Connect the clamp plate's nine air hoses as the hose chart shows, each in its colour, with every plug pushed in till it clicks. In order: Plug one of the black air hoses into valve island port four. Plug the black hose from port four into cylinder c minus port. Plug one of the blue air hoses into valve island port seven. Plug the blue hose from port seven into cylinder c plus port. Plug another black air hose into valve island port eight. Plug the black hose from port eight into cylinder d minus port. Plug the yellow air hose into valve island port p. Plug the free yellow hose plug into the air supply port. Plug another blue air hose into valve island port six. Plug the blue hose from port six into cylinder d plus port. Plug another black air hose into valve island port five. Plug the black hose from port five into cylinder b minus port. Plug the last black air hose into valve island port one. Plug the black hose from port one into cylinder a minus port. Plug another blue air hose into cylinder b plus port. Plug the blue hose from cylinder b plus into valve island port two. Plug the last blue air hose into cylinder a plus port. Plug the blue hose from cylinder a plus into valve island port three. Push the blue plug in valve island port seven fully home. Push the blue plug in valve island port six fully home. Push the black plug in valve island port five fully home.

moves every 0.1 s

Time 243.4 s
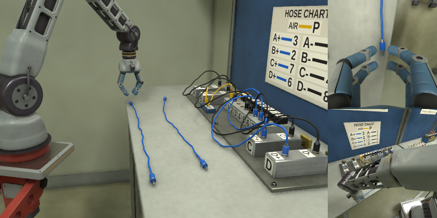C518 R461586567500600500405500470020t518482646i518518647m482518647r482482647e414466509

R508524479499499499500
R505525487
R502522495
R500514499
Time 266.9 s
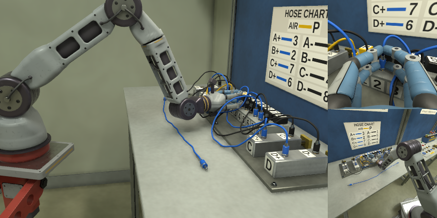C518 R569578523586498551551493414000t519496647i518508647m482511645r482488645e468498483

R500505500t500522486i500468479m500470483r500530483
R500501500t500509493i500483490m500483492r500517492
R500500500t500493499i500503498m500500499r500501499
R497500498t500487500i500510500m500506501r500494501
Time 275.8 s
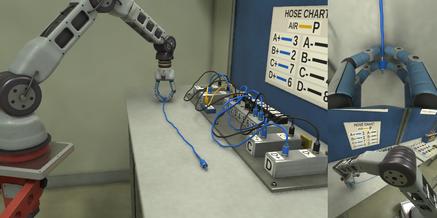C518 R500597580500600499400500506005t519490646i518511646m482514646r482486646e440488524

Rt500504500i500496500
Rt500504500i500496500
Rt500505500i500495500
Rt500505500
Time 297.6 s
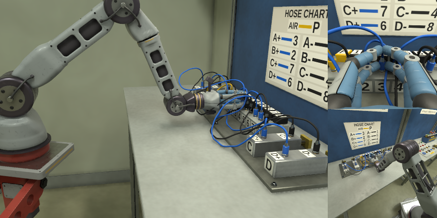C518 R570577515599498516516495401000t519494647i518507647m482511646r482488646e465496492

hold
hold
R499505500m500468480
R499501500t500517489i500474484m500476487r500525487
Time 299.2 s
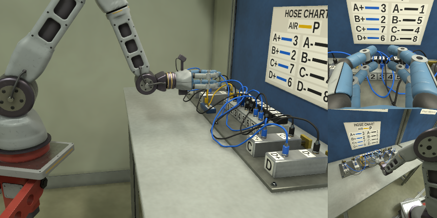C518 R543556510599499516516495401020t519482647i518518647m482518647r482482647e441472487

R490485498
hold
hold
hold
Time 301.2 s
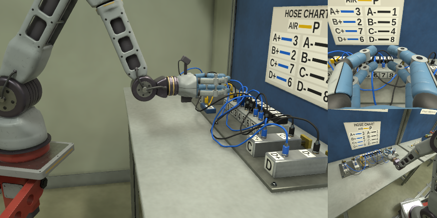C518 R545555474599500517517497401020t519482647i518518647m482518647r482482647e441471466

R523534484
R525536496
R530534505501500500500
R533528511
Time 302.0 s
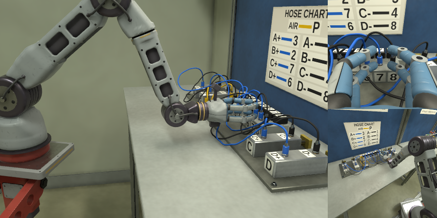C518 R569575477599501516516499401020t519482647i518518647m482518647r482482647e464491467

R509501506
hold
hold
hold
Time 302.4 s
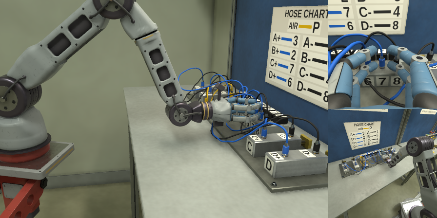C518 R572576478599501516516499401020t519482647i518518647m482518647r482482647e465492468

hold
hold
hold
R505501502t500501500i500499500m500498500r500501500
R510501503m500499500
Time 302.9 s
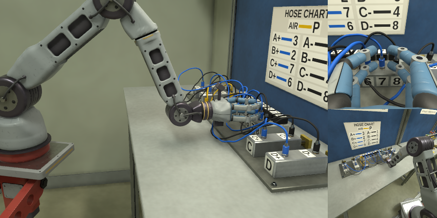C518 R572576478599501516516499401019t519482647i518518647m482518647r482482647e465492469

R512502503501500500500
R509501502
R507502501
R504501501
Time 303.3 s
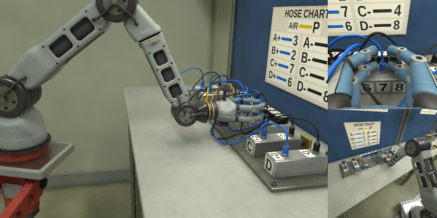C518 R576576479599501516516500401018t519483646i518517647m482517647r482483646e467494469

Rm500501500
hold
Rt500501500i500499500m500498500r500500501
R501500500t500505500i500495500m500495500r500503501
Rr500504500
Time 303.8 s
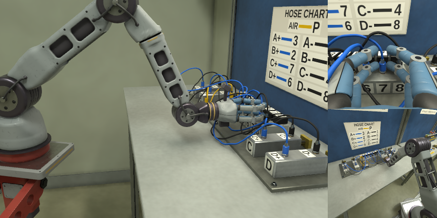C518 R577576479599501516516500401013t519486647i518515647m482514647r482486647e467494469

R501500500t500505500i500495500m500495500r500499500
Rt500505500i500495500m500500499r500499500
Rt500505500i500495500m500500499
Rt500505500i500495500
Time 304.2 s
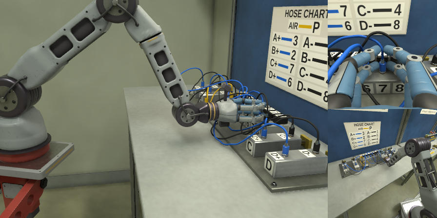C518 R577576479599501516516500401004t519490647i518510647m482515647r482486647e467495469

Rt500506500i500495500
Rt500507499i500494499
Rt500508499i500493499
R500501500t500508496i500491496m500494498r500506498
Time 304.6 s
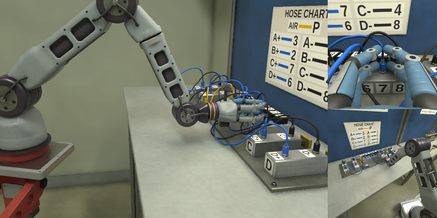C518 R577576479599501516516500401002t519492649i518510648m482515647r482486647e467495469

R501502500t500518491i500476488m500479491r500521491
R501502500t500527484i500464477m500467482r500533482
R500502500t499530481i500460473m500464478r500536478
Rm500465479
hold
Ri500461474
hold
R500504500
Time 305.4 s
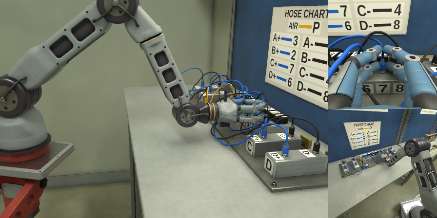C518 R577577479599501516516500401000t519493648i518509648m482512646r482488646e467495469

R500505500r500534479
R500507500
R500508500
R500509500
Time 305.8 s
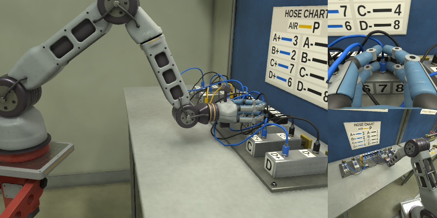C518 R577577479599500516516500401000t519493648i518509648m482512646r482488646e468495469

R500510500
hold
hold
R500505500
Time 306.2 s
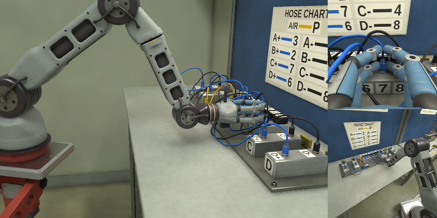C518 R577577479599500516516500401000t519493648i518509648m482512646r482488646e468496469

R500501500
R500499500
R500497500
R500497500
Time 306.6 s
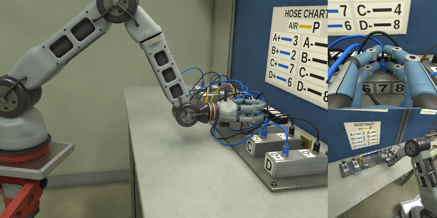C518 R577577479599501516516500401000t519493648i518509648m482512646r482488646e467495469

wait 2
R500499500t500526484i500465477m500468482r500531482
R500500500t500512492i500481489m500482492r500518492
Rt500496497i500501497m500499499r500500499
R498500500t499490499i500509499m500505501r500494501
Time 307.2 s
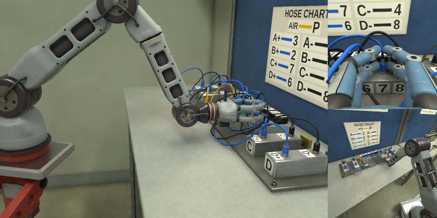C518 R577577479599501516516500401003t519490646i518509646m482514646r482487646e467495469

R488497498t499489500i500511500m500505501r500494501
R475493496i500510501m500505501r500494501
R466488494t500498500i500504501m500502500r500498500
R465484494i500500501
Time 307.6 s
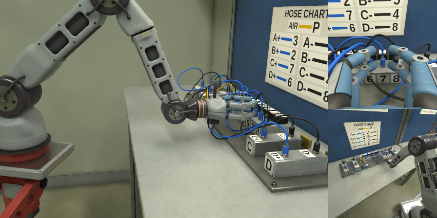C518 R566573477599501516516500401022t518481647i518519647m482518647r482482647e463489468

R467477494i500499500
R470472495
R472468496
R475468496
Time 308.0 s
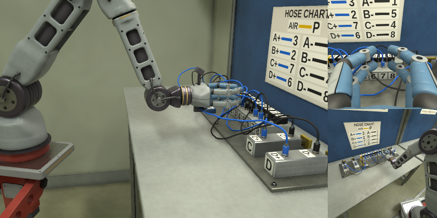C518 R554561475599501516516500401020t518482646i518518647m482518647r482482647e450478467

R479470496
R483475497
R489485499500500500500
hold
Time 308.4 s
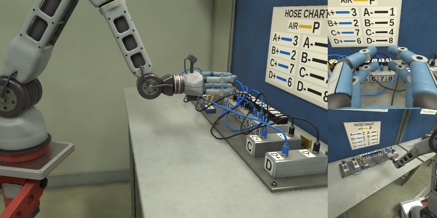C518 R549553474599500514514499401020t518482646i518518647m482518647r482485646e441471467

Rr500496501
hold
Rr500495501
hold
R495498500r500495500
Rr500495500
Rr500495501
Rr500494501
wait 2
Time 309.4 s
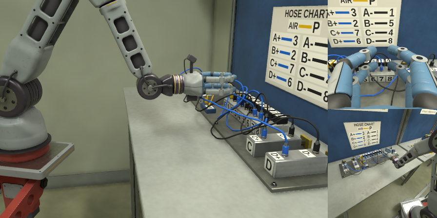C518 R549553474599500514514498401020t518482646i518518647m482518647r482482647e441471467

hold
hold
hold
hold
hold
hold
hold
hold
hold
hold
hold
hold
hold
hold
hold
hold
Rr500496500
hold
hold
hold
hold
hold
Rr500497501
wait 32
Rr500497500
hold
hold
hold
hold
Rr500496500
hold
hold
Rr500496501
hold
Rr500496501
hold
hold
hold
hold
hold
hold
hold
hold
Rr500497501
hold
hold
hold
Rr500498500
hold
hold
hold
hold
hold
hold
hold
hold
Rr500497500
hold
hold
hold
hold
hold
hold
hold
hold
hold
Rr500496500
hold
hold
Rr500496501
hold
hold
hold
hold
hold
hold
hold
Rr500498501
hold
hold
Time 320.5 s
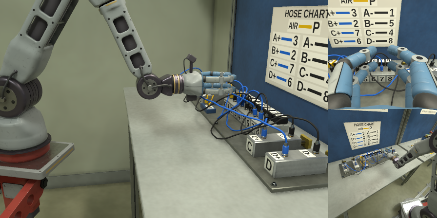C518 R549553474599500514514498401020t518482646i518518647m482518647r482482647e440471467

Rr500498500
hold
hold
hold
Rr500497500
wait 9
Rr500496500
hold
hold
R503499495
R510499488
R513499485497500506500
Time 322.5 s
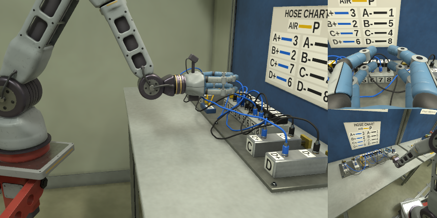C518 R551552472599500515515499401020t518482646i518518647m482518647r482480646e441471466

R514500487491503512500r500501500
R513499490487505516500r500503500
R511499491486505519500
R509498492487504521500
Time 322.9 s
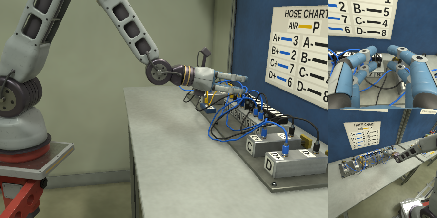C518 R556553467597522508511485402020t518482646i518518647m482518647r482481647e434467466

R509499492488503521500
R508500493489502522500
R508499493490501523500
R507499494492500520500
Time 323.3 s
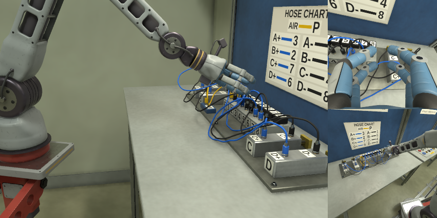C518 R559553463586551499515473405020t518482646i518518647m482518647r482482647e430465468

R505500493494500516500
R504500494496499514500
R505500494497498515500
R507500494497497519500
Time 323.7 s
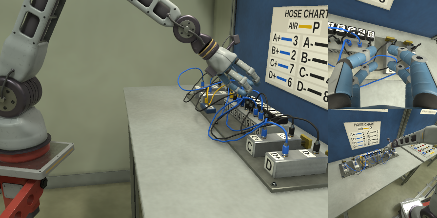C518 R561554461573569496523471407020t518482646i518518647m482518647r482482647e432466468

R508500491497496522500
R508501490499494523500
R508501489501493523500
R508502489502492523500
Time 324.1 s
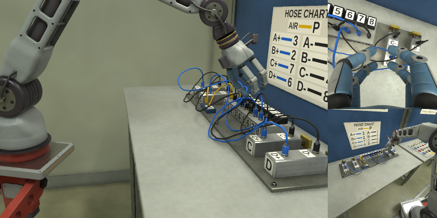C518 R564554457547588499538479410020t518482646i518518647m482518647r482482647e444473465

R508502488504491522500
R509503487505489520500
R508502488505490516500
R505502492504494509500
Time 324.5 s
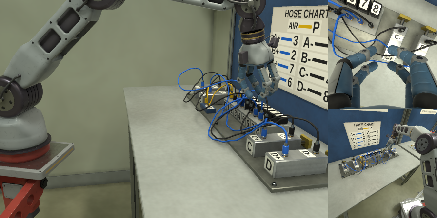C518 R566555452520597510554497416020t518482646i518518647m482518647r482482647e460488459

hold
R499500500500500501500
hold
R500500500
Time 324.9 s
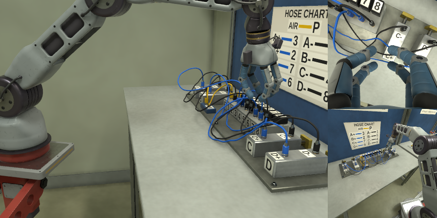C518 R566555452517598511556500417020t518482646i518518647m482518647r482482647e463490458

R500500503499502497500
R497500513497507489500
R493499523496511480500
R491500526496512474500
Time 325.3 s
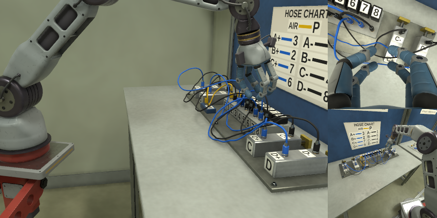C518 R566555456532595506547490413020t518482646i518518647m482518647r482482647e453481462

R491501524498512471500
R492501522501510470500
R493500520503508472500
R494501514504505479500
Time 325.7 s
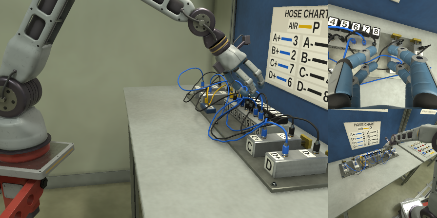C518 R564555465567574499526474407020t518482646i518518647m482518647r482482647e437468468

R496501510503502486500
R498501505502502490500
R499500504502502491500
R498501506503501491500
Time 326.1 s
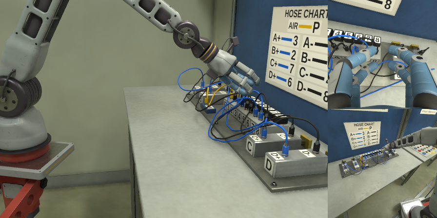C518 R563555468579561499519474405020t518482646i518518647m482518647r482482647e434467469

R498502508504500490500
R498503512506500485500
R498504515509500479500
R498506517512499476500
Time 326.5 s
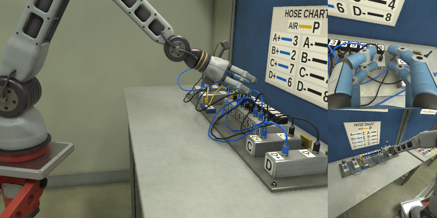C518 R563556473590543503513479403020t518482646i518518647m482518647r482482647e435467470

R499506517514498476500
R500507518515496477500
R501508519514495479500
R502508520510496485500
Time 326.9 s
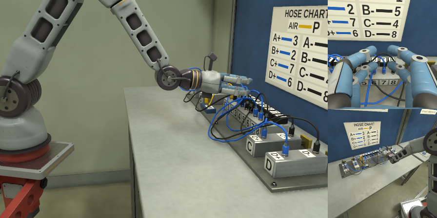C518 R563557481599511513514495401020t518482646i518518647m482518647r482482647e446474471

R503508520506497492500
R503505513
hold
hold
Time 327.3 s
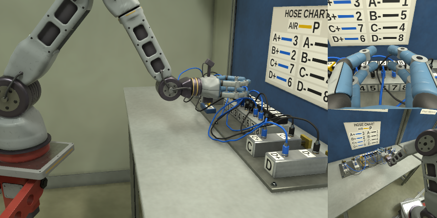C518 R564559487599503516516500401020t518482646i518518647m482518647r482482647e451478473

R502508500t500501500i500499500m500498500r500501500
R503516500t500502499i500497499m500497499r500503499
R505521501t500506498i500490497m500490497r500509497
R506520500t500501500i500499500m500499500r500501500
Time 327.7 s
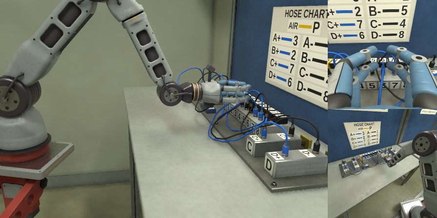C518 R565564487599503516516500401015t518484646i518515646m482515646r482485646e455481474

R507520501t500504499i500495498m500494498r500505498
R507518501t500498502i500504502m500504502r500497502
R507518501t500498501
R507516501
